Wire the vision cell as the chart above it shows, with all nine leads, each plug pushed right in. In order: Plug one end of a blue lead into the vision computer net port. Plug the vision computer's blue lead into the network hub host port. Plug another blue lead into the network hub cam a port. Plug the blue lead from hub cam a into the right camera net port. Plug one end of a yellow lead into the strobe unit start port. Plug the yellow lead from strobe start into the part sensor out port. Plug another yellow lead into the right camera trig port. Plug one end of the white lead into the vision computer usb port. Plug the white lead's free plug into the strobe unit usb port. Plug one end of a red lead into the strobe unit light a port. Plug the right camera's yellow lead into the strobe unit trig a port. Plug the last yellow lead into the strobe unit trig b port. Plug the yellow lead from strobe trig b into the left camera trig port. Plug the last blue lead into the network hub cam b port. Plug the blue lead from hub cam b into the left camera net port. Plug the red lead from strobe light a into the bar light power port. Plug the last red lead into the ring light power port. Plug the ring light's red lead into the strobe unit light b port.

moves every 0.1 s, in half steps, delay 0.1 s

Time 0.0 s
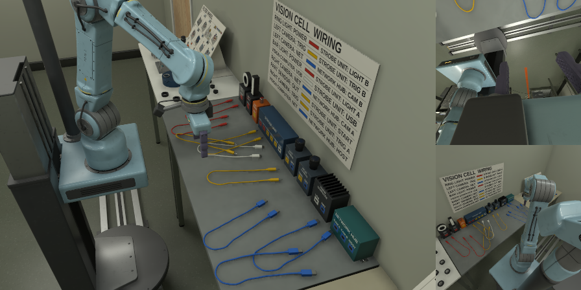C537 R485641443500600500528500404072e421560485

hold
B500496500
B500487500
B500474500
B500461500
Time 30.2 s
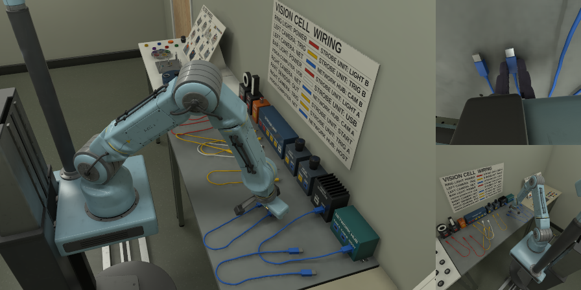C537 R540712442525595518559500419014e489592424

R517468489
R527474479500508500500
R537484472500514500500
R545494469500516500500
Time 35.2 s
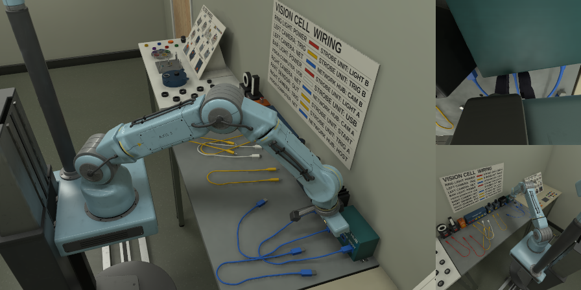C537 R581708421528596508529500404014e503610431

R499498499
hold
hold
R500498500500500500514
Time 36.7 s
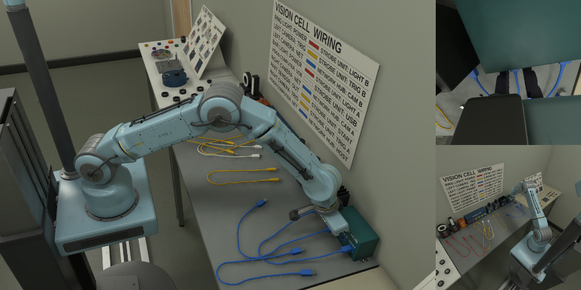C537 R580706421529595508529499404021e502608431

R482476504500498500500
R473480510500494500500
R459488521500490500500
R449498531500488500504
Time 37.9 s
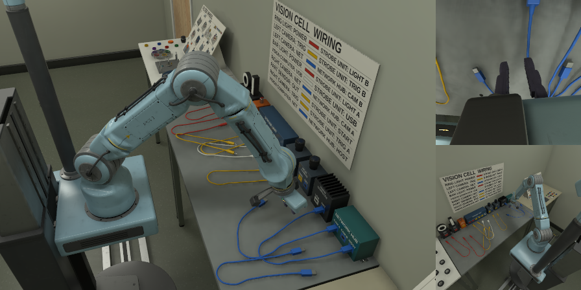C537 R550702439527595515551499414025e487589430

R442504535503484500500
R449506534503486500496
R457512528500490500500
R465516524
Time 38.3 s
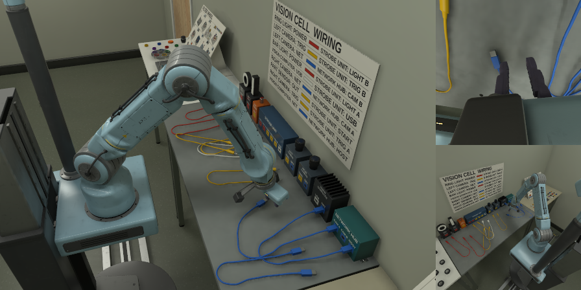C537 R537703448525595519562500422024e483585429

R472516520
R480514514
R487510510
R491506506
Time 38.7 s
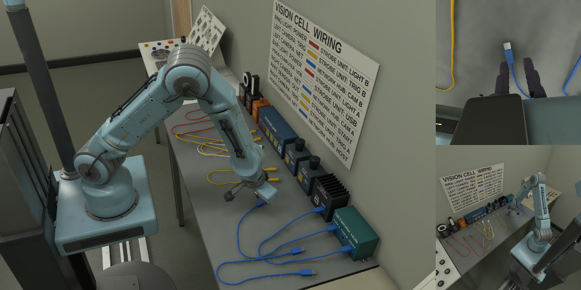C537 R531706451525595519563499422024e483585429

hold
hold
hold
R503502500
R504506501501500499500
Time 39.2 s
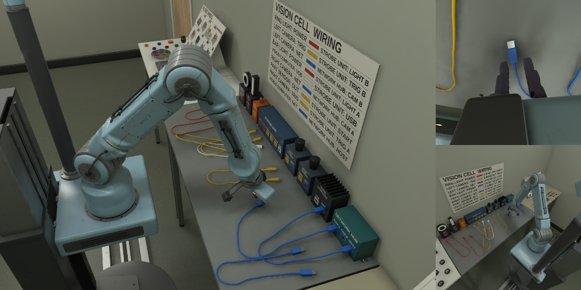C537 R530707452525595519563500422024e484586429

R503510503504500496500
R501512504506502494500
R503516506504502496500
R506520506504500496500
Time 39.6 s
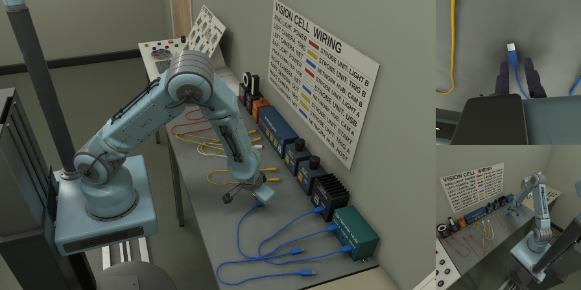C537 R531709453527594521562500422024e485588426

R504518501
R501514499
R500510500
R500506500
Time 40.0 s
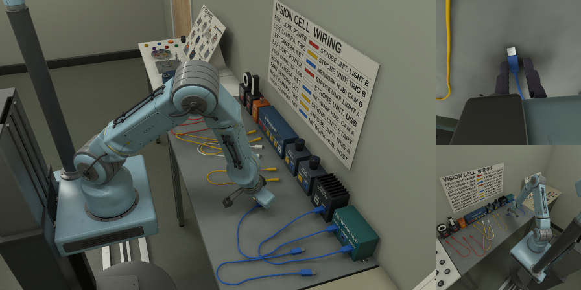C537 R532713453529593523562500422024e488592422

R500504500
hold
R500500500500500500476
hold
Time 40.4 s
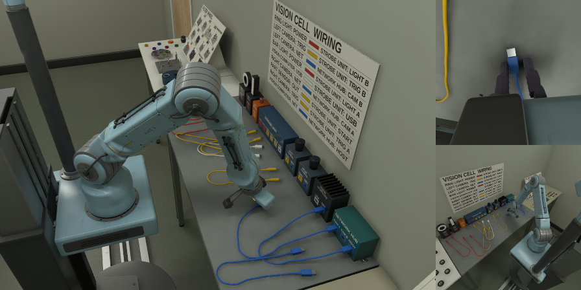C537 R532714453529593523562500422024e488593422

hold
hold
hold
hold
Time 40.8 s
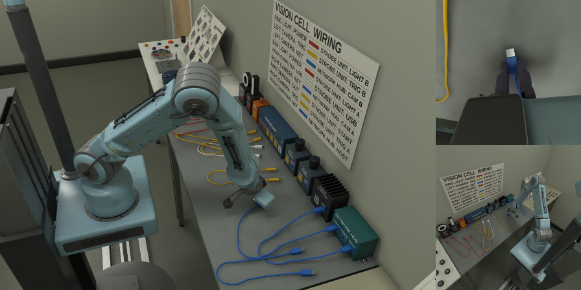C537 R532714453529593523562500422014e488592422

hold
hold
R500498500
R503494500
R506488503
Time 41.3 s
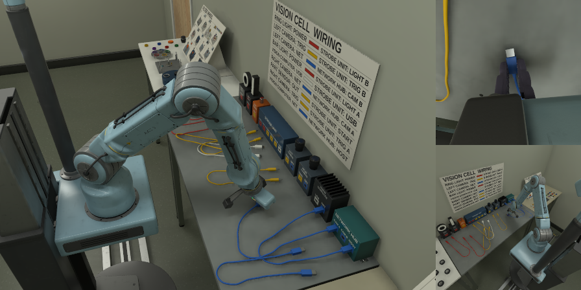C537 R532713453529593523562500422014e488592422

R508482506
R515478510
R523476511500502500500
R530482513500510500500
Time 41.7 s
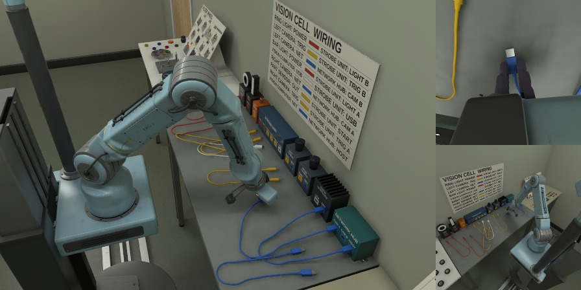C537 R534710455529593523562500422014e487590425

R534488514500516500500
R544494516500520500500
R552498519500522500500
R556500520500522500500
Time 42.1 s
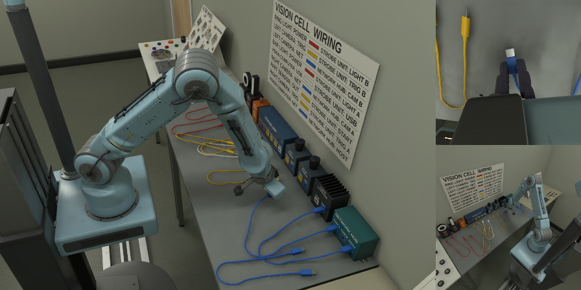C537 R544707458532593519550501413014e489590436

R556498520499522499500
R552500519499522499500
R548500517500520500500
R540500514500516500500
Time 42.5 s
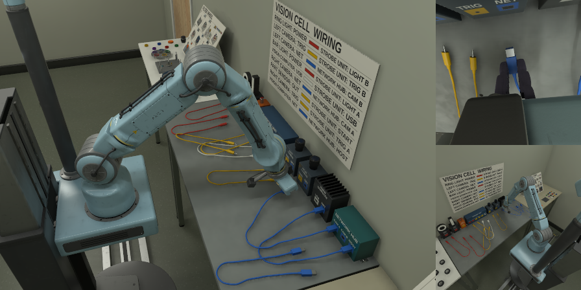C537 R556707463535593514536500407014e492593449

R534500512499514499500e508514548
R525502509499510499500
R520500506
R514500503
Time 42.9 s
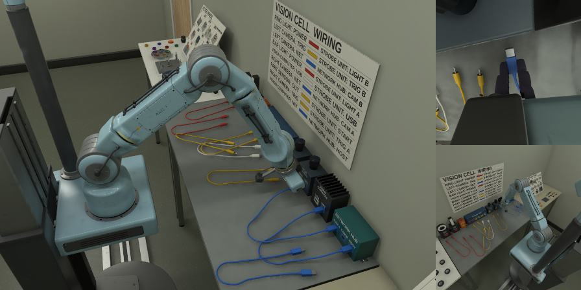C537 R562707464536593510529500404014e493595455

R508500503
hold
hold
hold
R503498500
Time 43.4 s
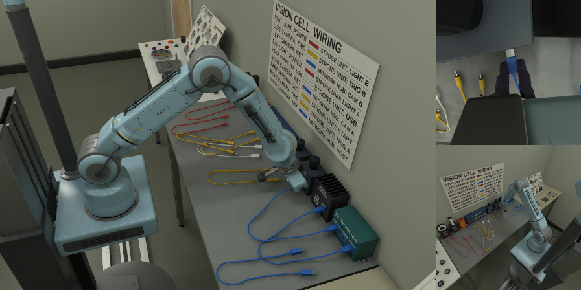C537 R563707465536593510529500404014e494596457

R504498499501500499500
R506500500
hold
R506500503
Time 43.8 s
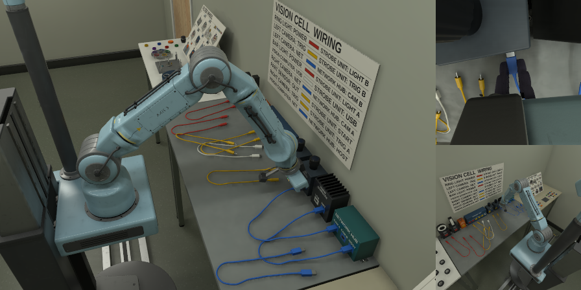C537 R564707465537592511529500404014e494596456

R506500503
R507500501
R507498501
R508498503
